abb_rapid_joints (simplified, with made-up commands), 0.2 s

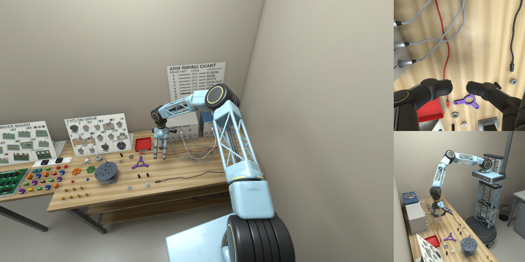R joints 17 75 49 76 -54 56 -119, 824 166 144, -7 8 -99, -94 34 10, 22, tips 0 -24 158, 30 125 157, 0 22 160, -30 124 157. Torso joints 721. Base. Camera 17 178 1075, 67 -22 -71, -31 -95 0
MoveAbsJ [16.5,75.4,48.7,76.1,-53.7,55.8,-119.3], v10, fine, tool0;
g_MoveTo 22.1;
Set_thumb [0.0,-23.6,157.6];
Set_index [30.3,124.8,157.0];
Set_middle [0.0,21.8,160.1];
Set_ring [-30.3,124.4,156.8];
Set_torso [721.3];
Set_base [0.0,0.0,0.0];

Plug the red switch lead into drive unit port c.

MoveAbsJ [11.2,80.4,50.0,65.8,-53.8,60.7,-130.3], v300, fine, tool0;
g_MoveTo 21.9;
Set_thumb [0.0,-23.9,157.8];
Set_index [30.3,125.5,156.3];
Set_middle [0.0,22.3,160.2];
Set_ring [-30.3,123.9,157.2];
